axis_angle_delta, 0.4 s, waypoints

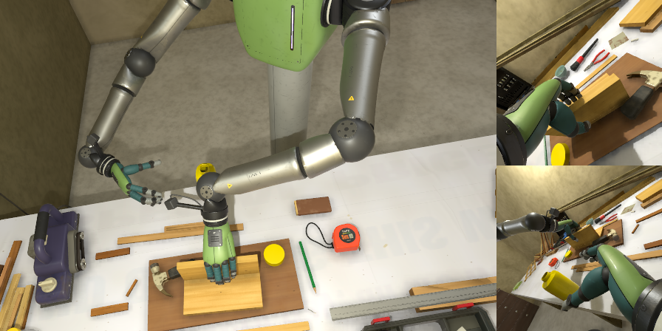R 541 -151 125, -62 76 -21, 78 63 0, 96, tips 15 -13 123, 21 105 124, 4 106 125, -12 107 122, -28 104 102. L 664 137 95, 5 5 -100, -84 -54 -7, 51, tips 15 -14 124, 21 -79 126, 4 -80 126, -12 -80 121, -27 -81 109. Camera 879 439 1019, -46 -35 -82, -51 86 -7

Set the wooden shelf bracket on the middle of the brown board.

right thumb: 0.0 -0.1 0.0; index: 0.0 0.0 0.0; middle: 0.0 -0.1 0.0; ring: 0.0 0.0 -0.1; little: 0.1 -0.1 0.0
left position: 0.0 -0.1 0.8; gripper: 6.9; thumb: 0.0 1.1 0.0; index: 0.0 -1.1 -0.1; middle: 0.0 -1.0 -0.1; ring: -0.1 -1.1 0.0; little: 0.0 -0.8 0.0
